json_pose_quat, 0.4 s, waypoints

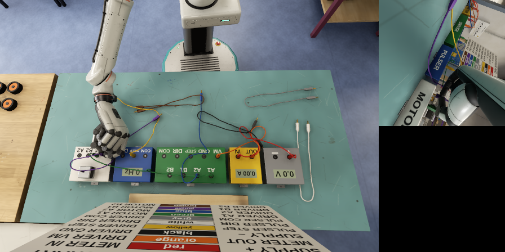R 836 -441 80, 80 -53 -26, 55 84 -2, 0, tips 24 55 154, 26 78 157, 10 64 89, -14 61 80, -31 59 73. Base. Camera 983 -98 774, -32 -2 -95, 7 100 -5
{"arm": {"position": [0.836, -0.441, 0.080], "rotation": [0.580, 0.223, 0.763, -0.180], "gripper": 0.000, "thumb": [0.024, 0.055, 0.154], "index": [0.026, 0.078, 0.157], "middle": [0.010, 0.064, 0.089], "ring": [-0.014, 0.061, 0.080], "little": [-0.031, 0.059, 0.073]}, "base": [0.000, 0.000, 0.000]}

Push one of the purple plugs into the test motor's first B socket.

{"arm": {"position": [0.835, -0.440, 0.071], "rotation": [0.580, 0.224, 0.763, -0.179], "thumb": [0.028, 0.075, 0.142], "index": [0.030, 0.058, 0.145], "ring": [-0.014, 0.062, 0.079]}}
